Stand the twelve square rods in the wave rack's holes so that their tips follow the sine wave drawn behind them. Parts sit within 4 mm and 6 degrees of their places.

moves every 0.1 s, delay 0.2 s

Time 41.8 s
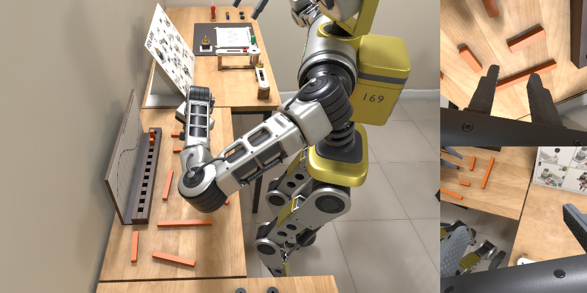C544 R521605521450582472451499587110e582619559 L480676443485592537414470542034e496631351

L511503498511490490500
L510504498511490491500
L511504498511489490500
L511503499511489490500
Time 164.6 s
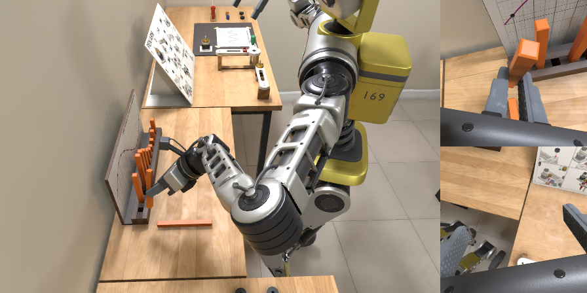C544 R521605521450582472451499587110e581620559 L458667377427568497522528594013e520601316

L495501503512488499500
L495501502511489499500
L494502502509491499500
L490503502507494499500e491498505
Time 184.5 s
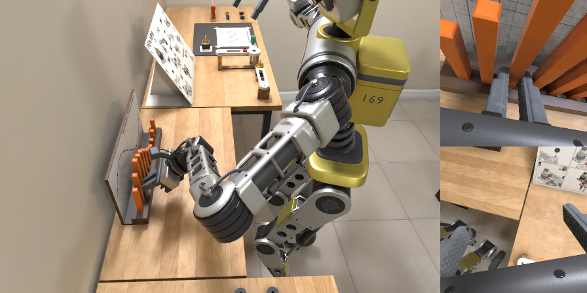C544 R521605521450582472451499587110e580620559 L447682394423564497496499600013e505620331

L500504500
hold
L500501500
hold
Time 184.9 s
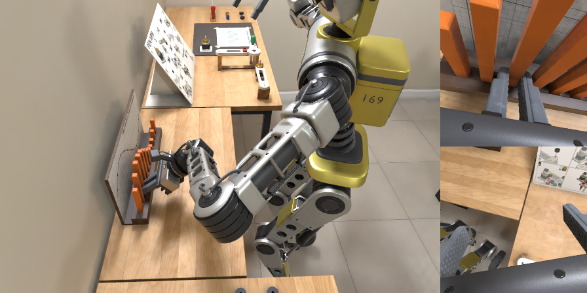C544 R521605521450582472451499587110e580620559 L447684394423564497496499600013e505621331

hold
hold
L500500500500500500514
L500500500500500500508
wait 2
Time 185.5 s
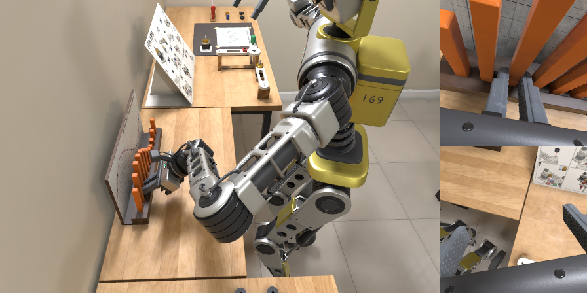C544 R521605521450582472451499587110e580620559 L447684394423564497496499600021e505621331

L502498500
L505495500
L508492500
L511490499
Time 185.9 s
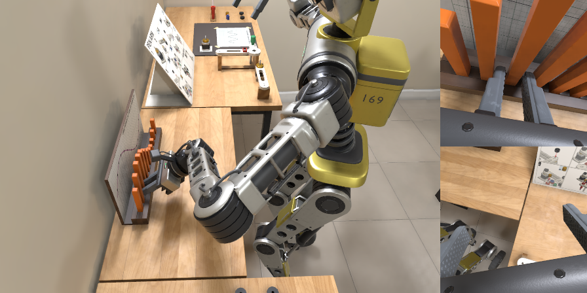C544 R521605521450582472451499587110e580620559 L448683394423564497496499600021e506621331

L516487501e501494497
L520484503
L522480507500499499540
L524478512500499497540
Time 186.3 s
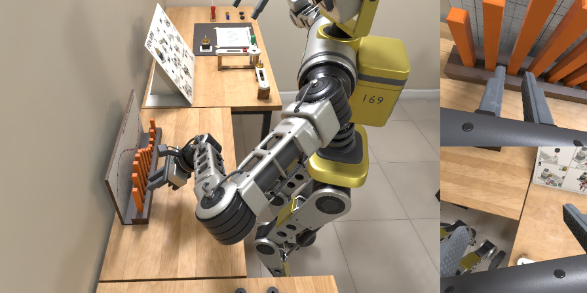C544 R521605521450582472451499587110e580620559 L455678395423564497496499600021e507619329

L524479518500500494540
L522480521500500493540
L521482524500500492540
L521483526500500491520e480499525
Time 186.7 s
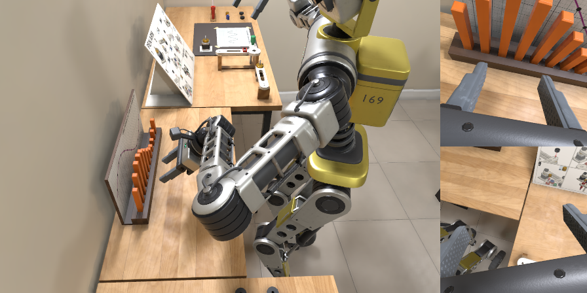C544 R521605521450582472451499587110e580620559 L465668402428570497495499600090e503618332

L519485527500500491500
L515488526500500492500
L511492523500500494500
L508494519500500496500
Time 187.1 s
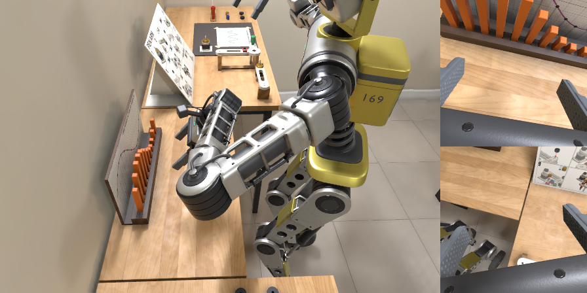C544 R521605521450582472451499587110e580620559 L473662413438578497495500600110e495619344

L506497515
L504499511500500499500
L502500507
hold
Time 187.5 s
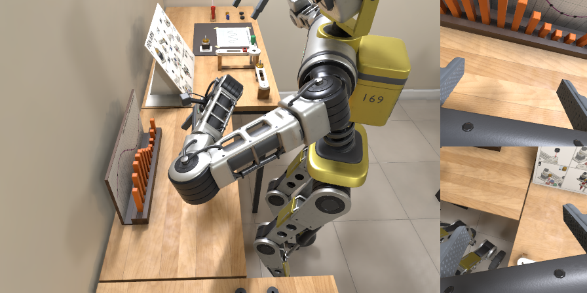C544 R521605521450582472451499587110e580620559 L476660420441581497495500600110e491620352

hold
hold
hold
hold
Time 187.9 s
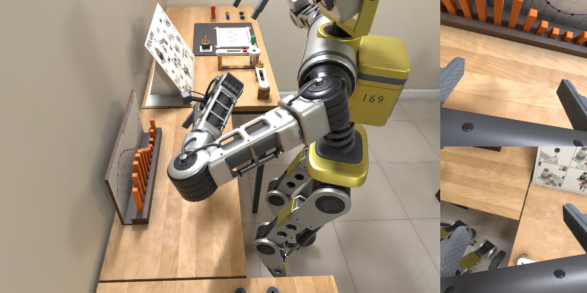C544 R521605521450582472451499587110e580620559 L476660421441581497495500600110e491621353

hold
hold
hold
hold
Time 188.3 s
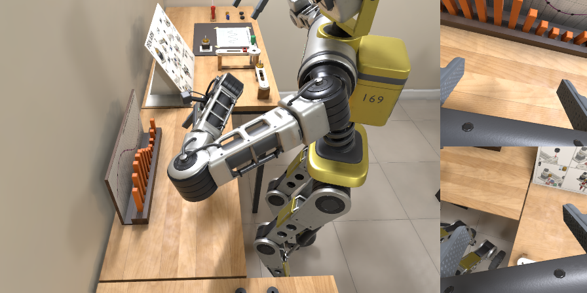C544 R521605521450582472451499587110e580620559 L476660421441581497495500600110e491621353

hold
hold
hold
hold
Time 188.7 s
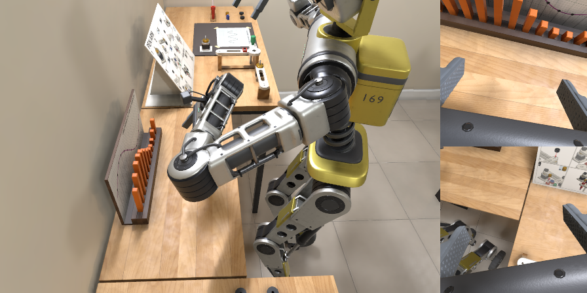C544 R521605521450582472451499587110e580620559 L476660421441581497495500600110e491621353

done
